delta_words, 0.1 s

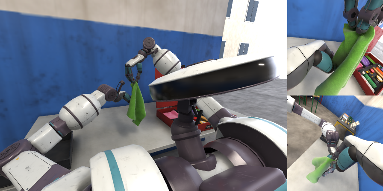R -63 153 877, 0 100 0, -90 0 -44, 3, tips 25 37 153, 31 60 154, 5 59 154. L -54 322 904, 76 62 22, 28 0 -96, 0, tips 21 -46 154, 30 -64 155, 6 -61 155. Base. Camera 1361, 1 28 96, 100 -2 0

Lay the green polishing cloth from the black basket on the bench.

R right 2 near 1 ccw 1 close 3t498515496i499491496m501496498 L left 3 up 2 away 2 cw 1 tipleft 1t502482494i499514495m500505497
